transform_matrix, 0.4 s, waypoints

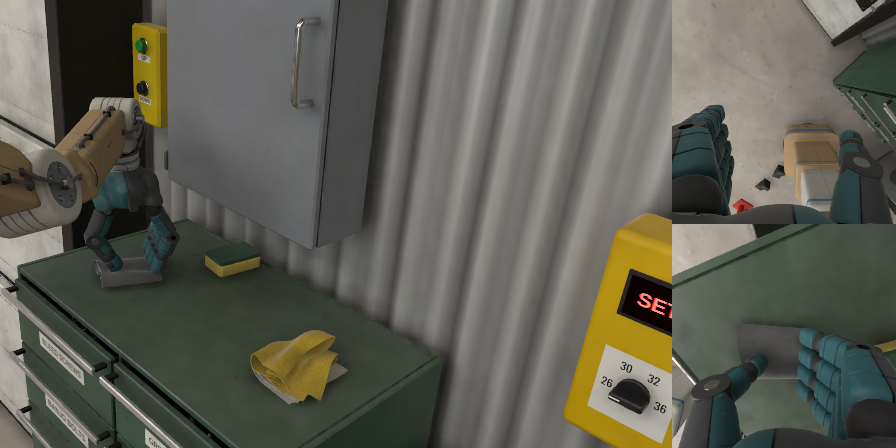R 666 -391 41, 3 -8 -100, 39 -92 9, 43, tips 0 -37 181, 43 32 184, 14 32 184, -14 32 184, -43 32 184. L 656 242 -13, 0 0 -100, 0 -100 0, 156, tips 0 97 180, 43 -93 183, 14 -93 183, -14 -93 183, -43 -93 183. Camera -474 -667 634, 91 -8 -40, -4 -99 9
right matrix: 0.920 0.391 0.034 0.666 0.393 -0.916 -0.083 -0.391 -0.002 0.090 -0.996 0.041; gripper: 0.043; thumb: 0.000 -0.037 0.181; index: 0.043 0.032 0.184; middle: 0.014 0.032 0.184; ring: -0.014 0.032 0.184; little: -0.043 0.032 0.184
left matrix: 1.000 0.001 -0.003 0.656 0.001 -1.000 0.002 0.242 -0.003 -0.002 -1.000 -0.013; gripper: 0.156; thumb: 0.000 0.097 0.180; index: 0.043 -0.093 0.183; middle: 0.014 -0.093 0.183; ring: -0.014 -0.093 0.183; little: -0.043 -0.093 0.183

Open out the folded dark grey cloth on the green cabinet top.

right matrix: 0.919 0.393 0.016 0.661 0.393 -0.918 -0.047 -0.380 -0.004 0.050 -0.999 0.031; thumb: 0.000 -0.036 0.181
left matrix: 1.000 0.001 -0.003 0.655 0.001 -1.000 0.002 0.242 -0.003 -0.002 -1.000 -0.013
